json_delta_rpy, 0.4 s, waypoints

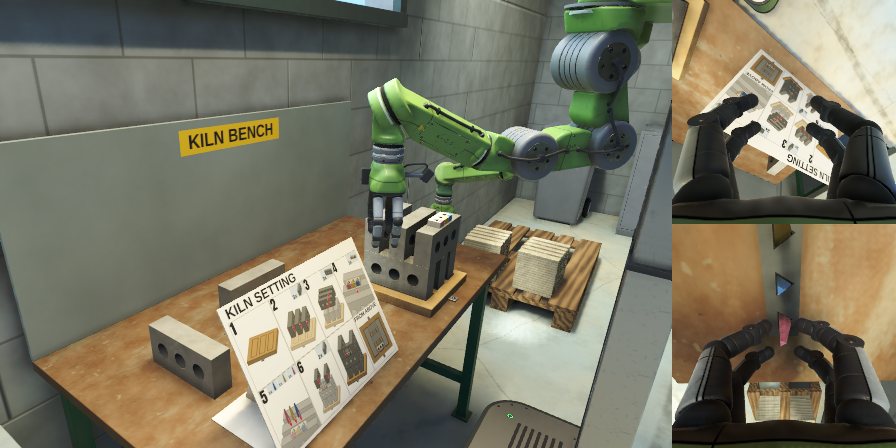R 516 -238 41, 0 0 -100, 100 0 0, 25, tips 18 -20 147, 18 20 147, -18 20 146, -18 -20 147. L 356 500 344, 0 0 -100, -60 80 0, 57, tips 19 36 146, 18 -37 147, -18 -36 147, -18 36 147. Base. Camera -46 1249 681, 53 -77 -35, -82 -58 3

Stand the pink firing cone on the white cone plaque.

{"right": {"position": {"x": -0.3, "y": -0.3, "z": -4.6}, "rotation": {"roll": 0.0, "pitch": -0.3, "yaw": 0.5}, "grip": 0.17, "thumb": {"thumb_x": 0.0, "thumb_y": 3.4, "thumb_z": 0.0}, "index": {"index_x": 0.0, "index_y": -3.4, "index_z": 0.0}, "middle": {"middle_x": 0.0, "middle_y": 0.3, "middle_z": 0.1}, "ring": {"ring_x": 0.0, "ring_y": -0.6, "ring_z": 0.1}}, "left": {"position": {"x": -1.3, "y": 0.4, "z": -0.3}, "index": {"index_x": 0.0, "index_y": 0.1, "index_z": 0.1}, "middle": {"middle_x": 0.0, "middle_y": 0.1, "middle_z": 0.1}, "ring": {"ring_x": 0.0, "ring_y": -1.9, "ring_z": -1.4}}, "base": {"forward": 0.2, "left": 0.2, "turn_left": 0.0}}
